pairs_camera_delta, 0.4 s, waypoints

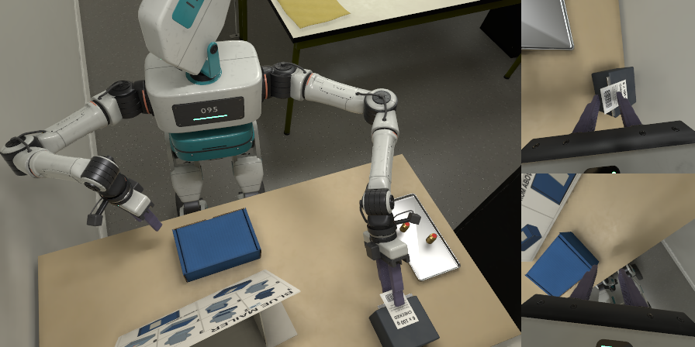R -304 129 1026, 14 50 86, -86 -37 36, 51. L 340 314 973, 22 95 24, 25 18 -95, 41. Base. Camera 1057, 2 -55 -84

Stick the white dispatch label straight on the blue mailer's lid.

R: position x=+0 y=+0 z=+0 rotation rx=-0.1 ry=+0.1 rz=+0.0 | L: position x=+0 y=-4 z=-10 rotation rx=-0.1 ry=+0.0 rz=+0.0 | base forward=+0 left=+0 turn_left=+0.0
